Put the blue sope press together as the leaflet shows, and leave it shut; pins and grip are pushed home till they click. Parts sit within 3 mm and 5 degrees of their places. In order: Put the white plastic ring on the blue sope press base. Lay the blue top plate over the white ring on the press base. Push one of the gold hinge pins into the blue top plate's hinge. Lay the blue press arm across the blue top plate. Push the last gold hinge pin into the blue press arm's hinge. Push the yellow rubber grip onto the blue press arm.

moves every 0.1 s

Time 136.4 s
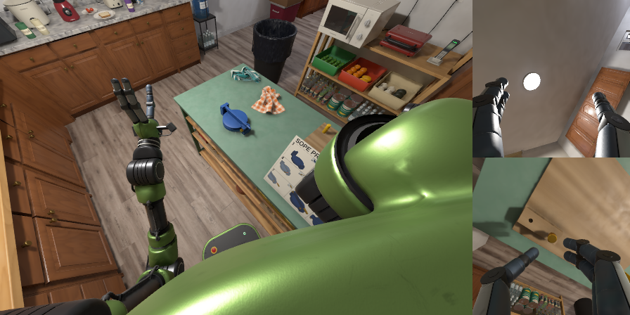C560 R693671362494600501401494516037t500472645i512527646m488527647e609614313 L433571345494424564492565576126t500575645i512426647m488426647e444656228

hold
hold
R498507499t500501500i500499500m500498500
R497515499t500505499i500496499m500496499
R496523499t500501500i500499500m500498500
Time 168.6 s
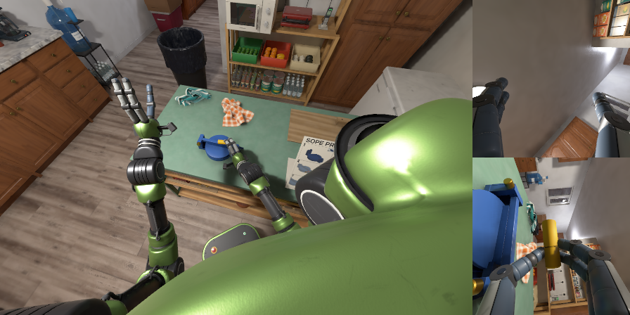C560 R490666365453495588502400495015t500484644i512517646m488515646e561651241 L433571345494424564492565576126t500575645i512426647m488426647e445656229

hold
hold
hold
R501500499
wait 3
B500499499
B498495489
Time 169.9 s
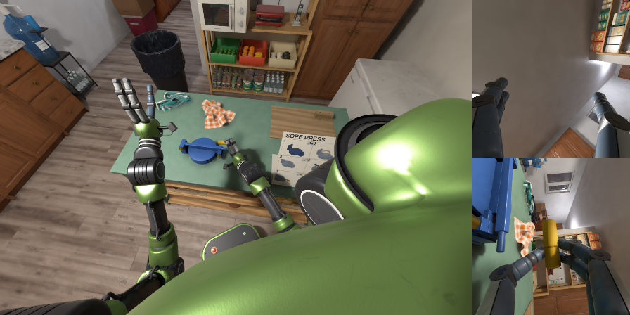C560 R491666365453495588502400495015t500484644i512517646m488515646e560651241 L433571345494424564492565576126t500575645i512426647m488426647e444656227

B493483461
B496491480
hold
hold
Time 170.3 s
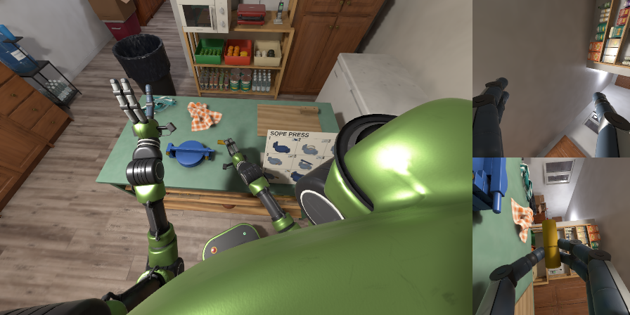C560 R489666365452495588502400495015t500484644i512517646m488515646e560651241 L432571345494424564492565576126t500575645i512426647m488426647e444656229

R497500499500500500500
R502500500
hold
hold
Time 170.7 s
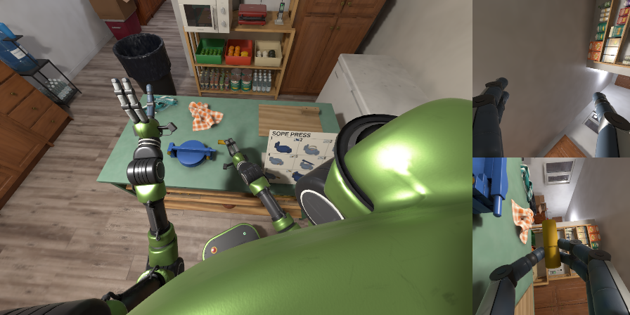C560 R490666365453495588502400495015t500484644i512517646m488515646e561651241 L433571345494424564492565576126t500575645i512426647m488426647e445656229

hold
hold
hold
R502510499
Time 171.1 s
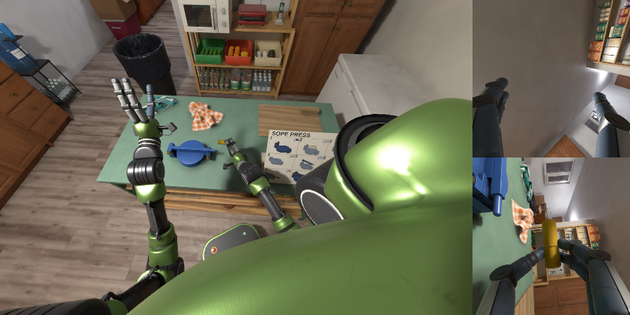C560 R490666365453495588502400495015t500484644i512517646m488515646e561651241 L433571345494424564492565576126t500575645i512426647m488426647e445656229

R505521498
R508535498
R510543498500501500500
R509546498
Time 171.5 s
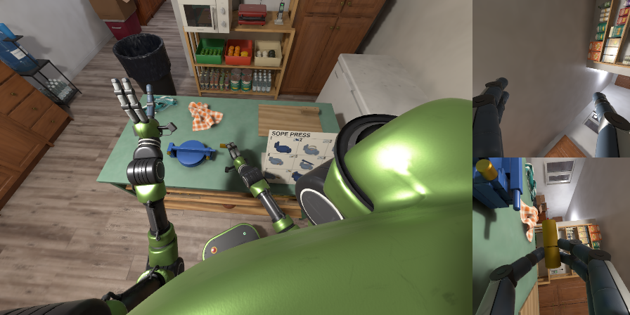C560 R492674365453495588502400495015t500484644i512517646m488515646e561651240 L433571345494424564492565576126t500575645i512426647m488426647e445656229

R507543498
R501533499
R494523500
R486513500
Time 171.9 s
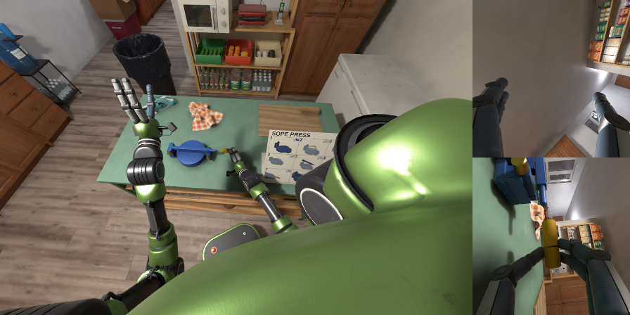C560 R493687365453495588502400495015t500484644i512517646m488515646e560651241 L433571345494424564492565576126t500575645i512426647m488426647e445656229

R482506500
R485501500
R491500499
hold
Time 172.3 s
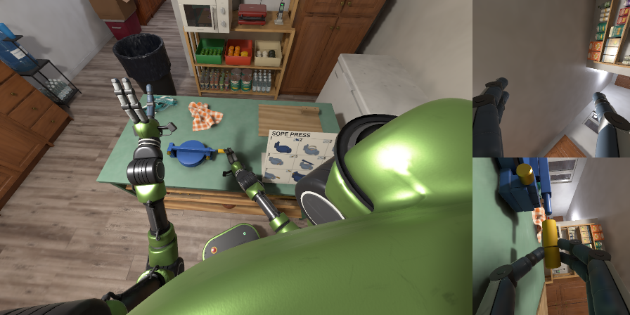C560 R488688365453495588502400495015t500484644i512517646m488515646e560652244 L433571345494424564492565576126t500575645i512426647m488426647e445656229

L501499498
hold
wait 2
R498499500
R496499500
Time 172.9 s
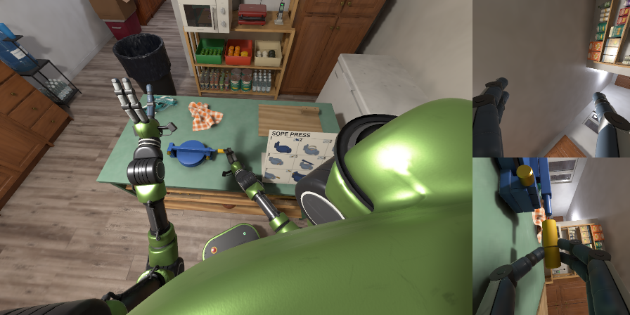C560 R488688365453495588502400495015t500484644i512517646m488515646e560652245 L433571345494424564492565576126t500575645i512426647m488426647e445656229

R494499500
R493499499
R493499499
R492499499
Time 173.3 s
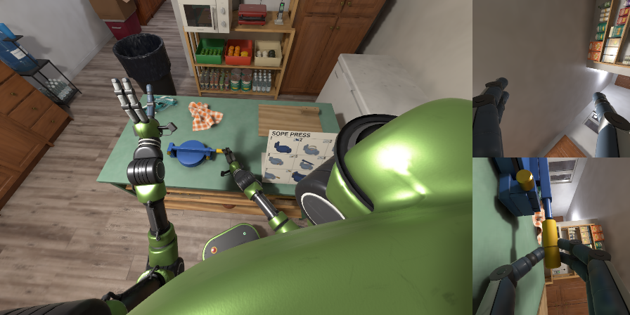C560 R486688365453495588502400495015t500484644i512517646m488515646e560653246 L433571345494424564492565576126t500575645i512426647m488426647e445656229

R492499500
R492499500
R493499500
R493499500
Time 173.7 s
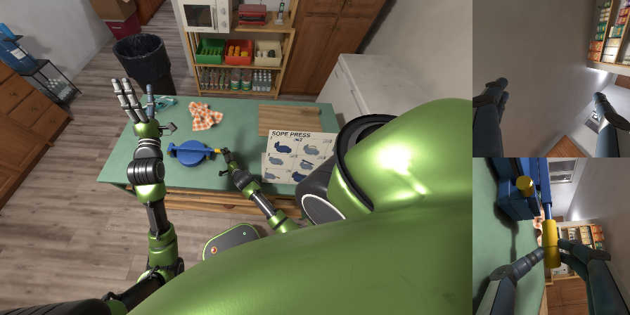C560 R483688366453495588502400495015t500484644i512517646m488515646e560653248 L433571345494424564492565576126t500575645i512426647m488426647e445656229

R492499500
R492499500
R492499499
R493500499
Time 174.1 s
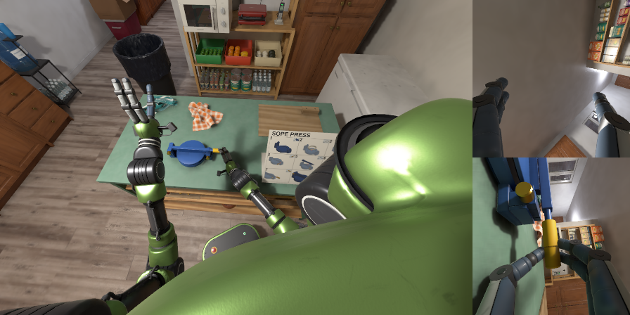C560 R481687366453495588502400495015t500484644i512517646m488515646e559654249 L433571345494424564492565576126t500575645i512426647m488426647e445656229

R493500499
R493499500
R492499500
R492499500
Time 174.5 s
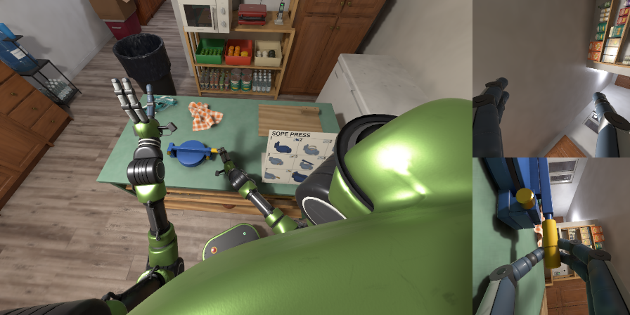C560 R479688366453495588502400495015t500484644i512517646m488515646e559654251 L433571345494424564492565576126t500575645i512426647m488426647e445656229

R492499500
R492499499
R492499499
R493499499t500517494i500480491m500484494
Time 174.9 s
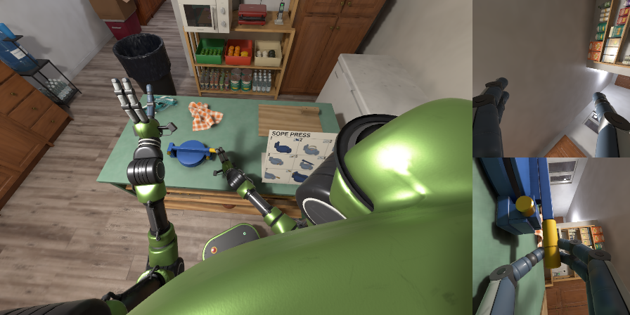C560 R476687366453495588502400495015t500484644i512517646m488515646e558654253 L433571345494424564492565576126t500575645i512426647m488426647e445656229

R493500500
R493499500
R493499500t500521491i500479490m500482492
Rt500523489i500477489m500480491
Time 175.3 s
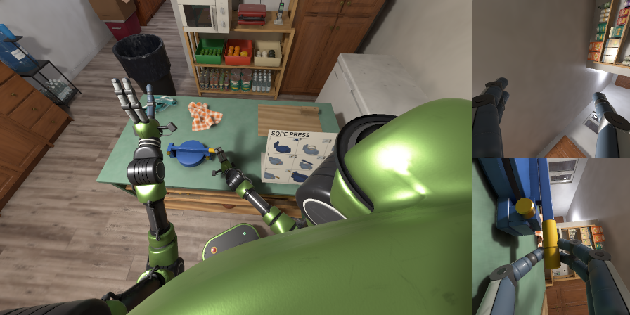C560 R474688366454495588502400496015t500484645i512516646m488515646e557654254 L433571345494424564492565576126t500575645i512426647m488426647e444656229

Rt500526488i500475488m500478490
R499499499t500525488
hold
hold
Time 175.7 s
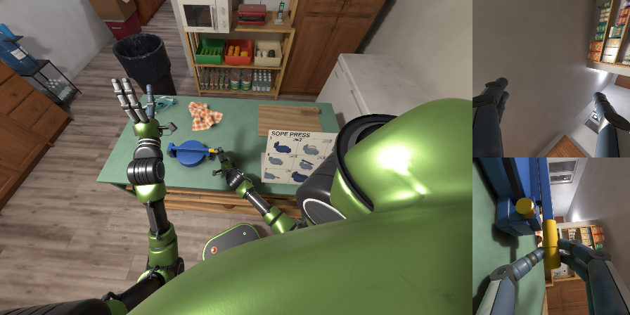C560 R475688366453495588502400496014t500484644i512516646m488515646e558654253 L433571345494424564492565576126t500575645i512426647m488426647e444656229

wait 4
R497499498
hold
hold
hold
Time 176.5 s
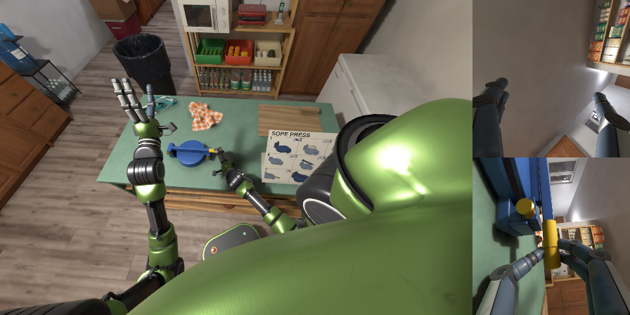C560 R475688366453495588502400496014t500484644i512516646m488515646e558654253 L433571345494424564492565576126t500575645i512426647m488426647e445656229

hold
R499499499
hold
hold
hold
R500499499
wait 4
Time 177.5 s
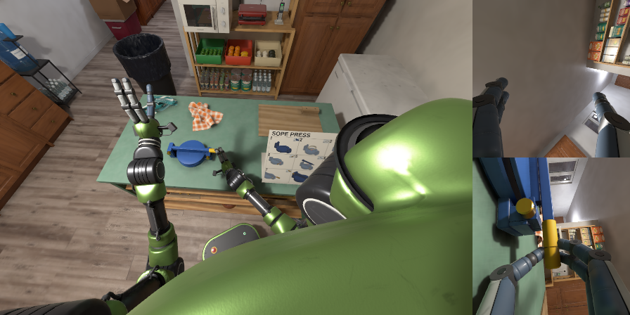C560 R476687366453495588502400495015t500484645i512516646m488515646e558654253 L433571345494424564492565576126t500575645i512426647m488426647e445656229

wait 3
Rt500520491i500479491m500482492
Rt500508497i500492497m500493497
R499499498t500499500i500501500m500501500
R499500498500501500500t500498500i500502500m500502500
Rt500497500i500503500m500503500
Rt500497500i500504500m500503500
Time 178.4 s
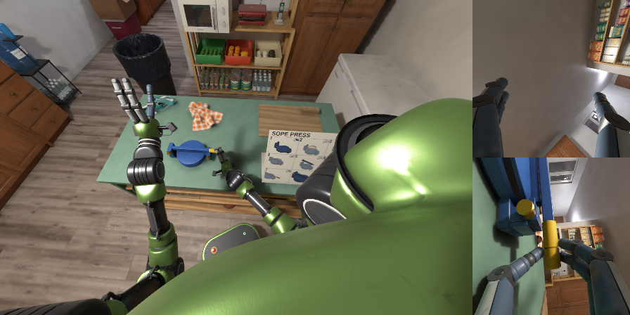C560 R475687366454495588502400495020t500481645i512519646m488518646e558654253 L433571345494424564492565576126t500575645i512426647m488426647e445656229

Rt500489500i500511500m500513500
R500499499t500482500i500518500m500519500
hold
Rt500490500i500509500m500510500
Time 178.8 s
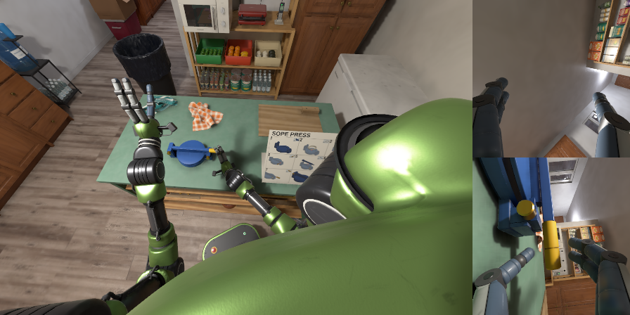C560 R475687366454495589502400495054t500464645i512536646m488535646e558654253 L433571345494424564492565576126t500575645i512426647m488426647e445656229

hold
Rt500497501
hold
Rt500497500
R501500498t500498500
hold
R502500496
R507500487
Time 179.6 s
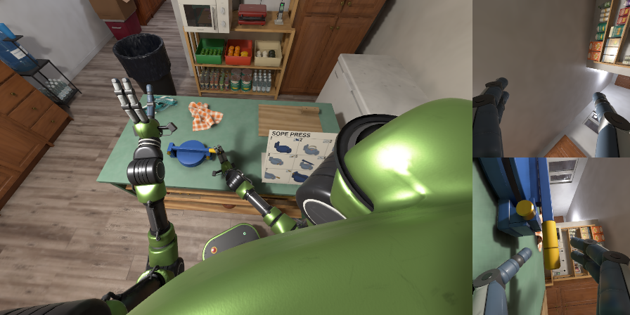C560 R475687365454495589502400495060t500460646i512537646m488538646e559654253 L433571345494424564492565576126t500575645i512426647m488426647e445656229

R512499476
R517490466
R520479462
R520464461t500500499
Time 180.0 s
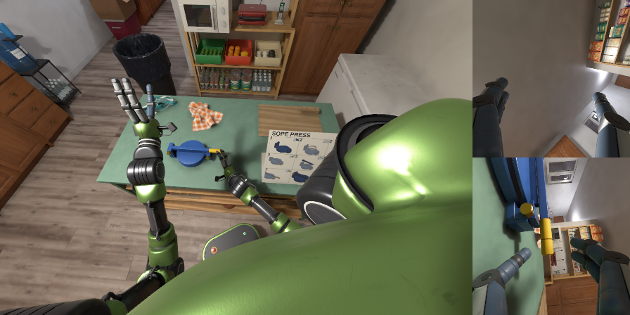C560 R480684356454495589502400496060t500460646i512537646m488538646e565652248 L433571345494424564492565576126t500575645i512426647m488426647e445656229

R520454462
R518451466t500501500
R516454470
R513462476
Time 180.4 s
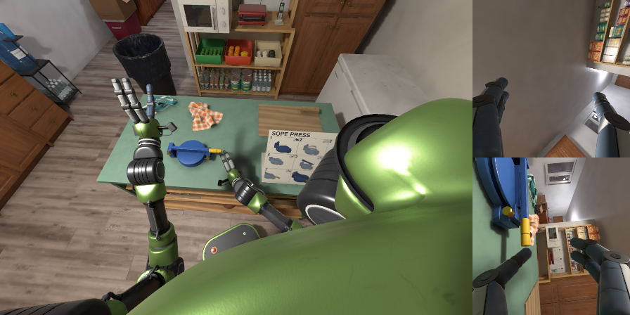C560 R485672347454496589502400496060t500460645i512537646m488538646e577647241 L433571345494424564492565576126t500575645i512426647m488426647e445656229

R510470480
R507480487
hold
hold
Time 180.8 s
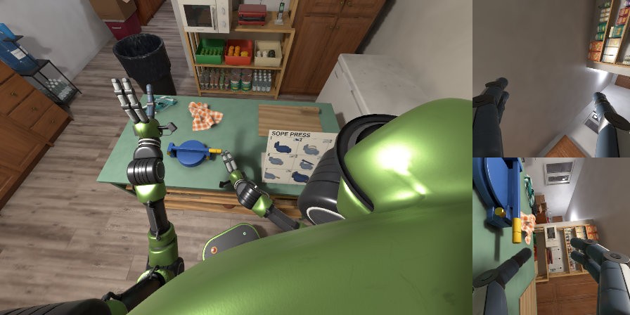C560 R488664342454495589502400496060t500461645i512537646m488538646e582644239 L433571345494424564492565576126t500575645i512426647m488426647e445656229

R500497498
hold
hold
R493506503
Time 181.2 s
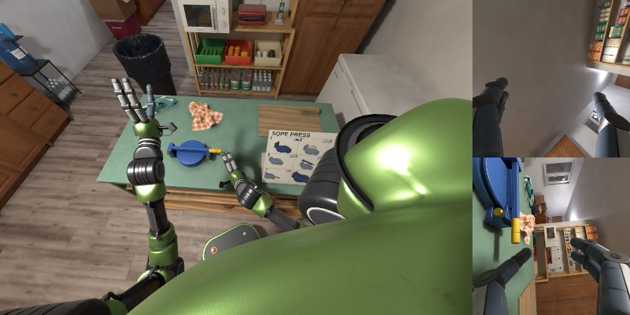C560 R488664342454495589502400496060t500461645i512537646m488538646e583644239 L433571345494424564492565576126t500575645i512426647m488426647e445656229

R486512507
R478518512
R475520514
R473521515
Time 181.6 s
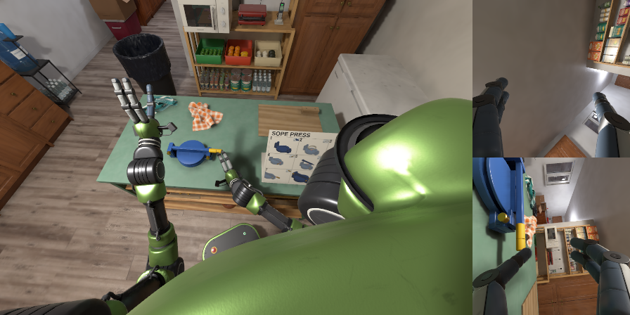C560 R483668345454495589502400495060t500461645i512537646m488538646e578647244 L433571345494424564492565576126t500575645i512426647m488426647e445656229

R473522515
R476520517
R480518519
R487513521
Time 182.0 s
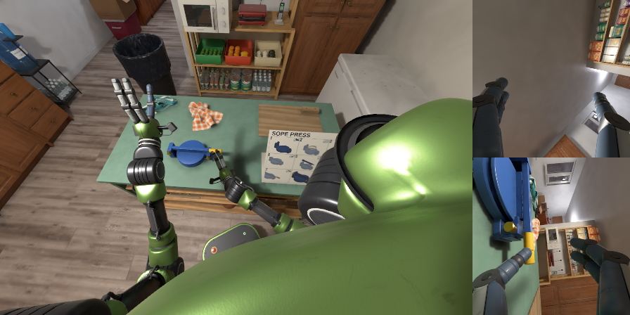C560 R474675351454495589502400495060t500461645i512537646m488538646e570651249 L433571345494424564492565576126t500575645i512426647m488426647e445656229

R494509521
R499505519
R501502515
hold
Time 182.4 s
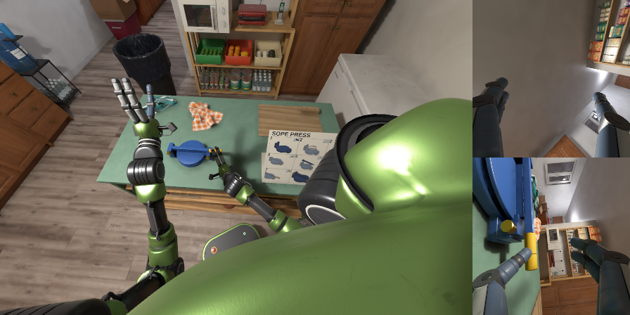C560 R473677357454495589502400495060t500461645i512537646m488538646e565653251 L433571345494424564492565576126t500575645i512426647m488426647e445656229

R501500504
R500500501
hold
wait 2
R500500501
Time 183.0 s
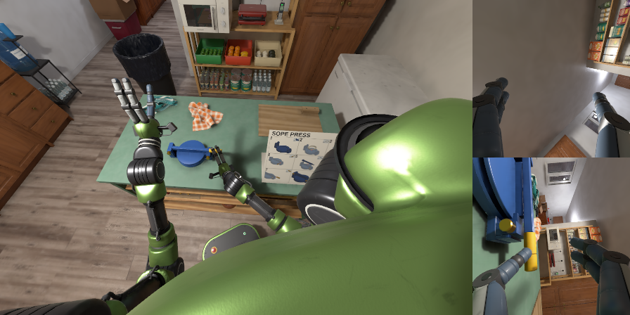C560 R473677358454495589502400495060t500461645i512537646m488538646e564653251 L433571345494424564492565576126t500575645i512426647m488426647e445656229

R501500503
R501500505
R501499505
R501499505
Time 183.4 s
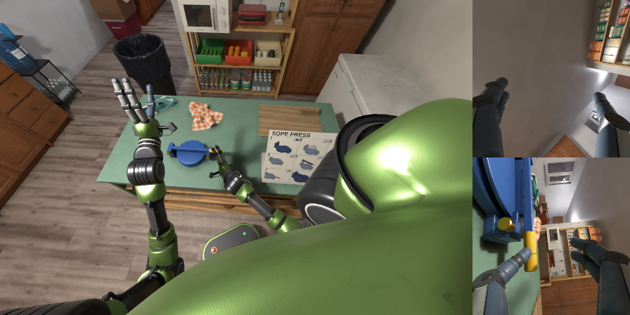C560 R474678359454495589502400495060t500461645i512537646m488538646e563653251 L433571345494424564492565576126t500575645i512426647m488426647e445656229

hold
R500499503
hold
hold
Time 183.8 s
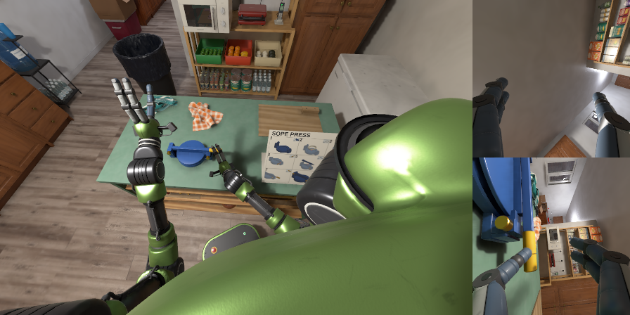C560 R474677360454495589502400495059t500461645i512537646m488538646e563653252 L433571345494424564492565576126t500575645i512426647m488426647e445656229

hold
hold
R500498488
R501496476
R506490467
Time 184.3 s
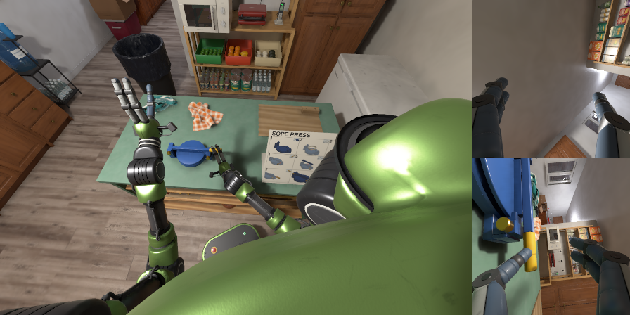C560 R474677358454495589502400496059t500461645i512537646m488538646e564653251 L433571345494424564492565576126t500575645i512426647m488426647e445656229

R514484464
R522478468
R527475472
R528475477
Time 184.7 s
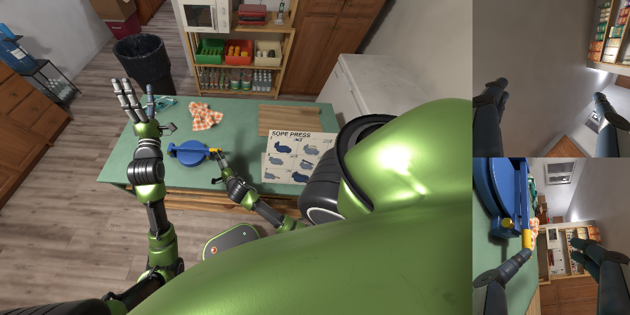C560 R478673349454495589502400496059t500461645i512537646m488538646e574649247 L433571345494424564492565576126t500575645i512426647m488426647e445656229

R527477480
R523480484
R519484487
R512489491
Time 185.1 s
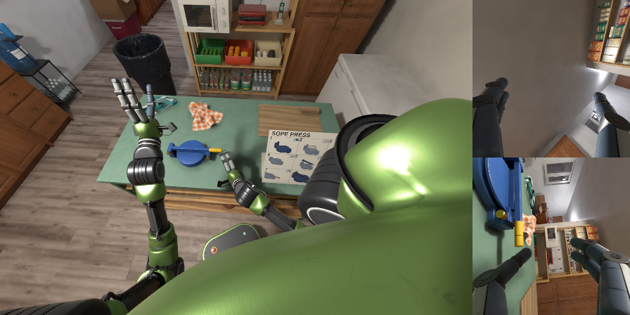C560 R486665343454495589502400496059t500461645i512537646m488538646e581645241 L433571345494424564492565576126t500575645i512426647m488426647e445656229

hold
hold
hold
hold
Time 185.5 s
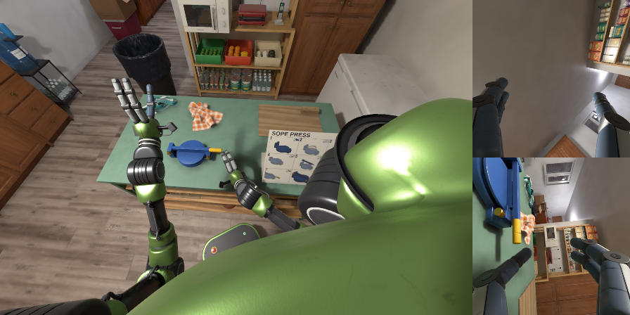C560 R488664342454495589502400496059t500461645i512537646m488538646e582644240 L433571345494424564492565576126t500575645i512426647m488426647e445656229

hold
hold
hold
hold
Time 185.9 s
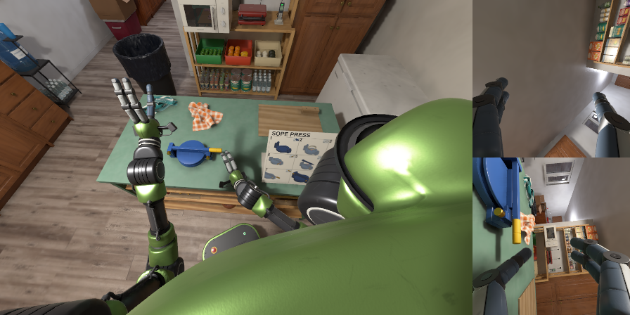C560 R488664342454495589502400495059t500461645i512537646m488538646e582644240 L433571345494424564492565576126t500575645i512426647m488426647e445656229

hold
hold
hold
hold
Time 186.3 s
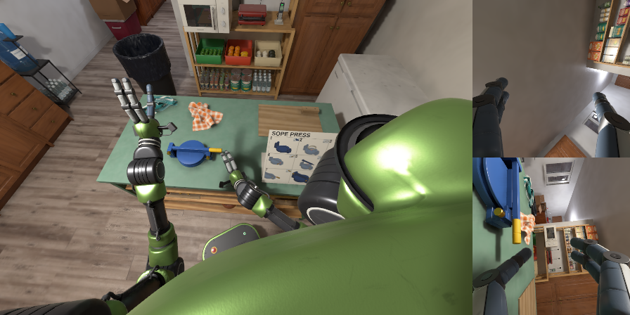C560 R488664342454495589502400495059t500461645i512537646m488538646e582644240 L433571345494424564492565576126t500575645i512426647m488426647e445656229

done
